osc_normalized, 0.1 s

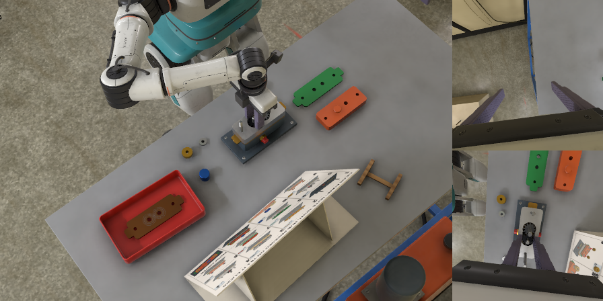R 435 -189 1011, 0 0 -100, 100 -4 0, 30. L 493 453 1059, 0 0 -100, 0 -100 0, 128. Base. Camera 1082 -727 2562, -36 24 -90, 65 76 -6

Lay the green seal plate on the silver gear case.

[0.000, -0.001, 0.069, 0.000, 0.000, 0.000, 0.53, 0.000, 0.000, 0.000, 0.000, 0.000, 0.000, -1.00, 0.000, 0.000, 0.000]
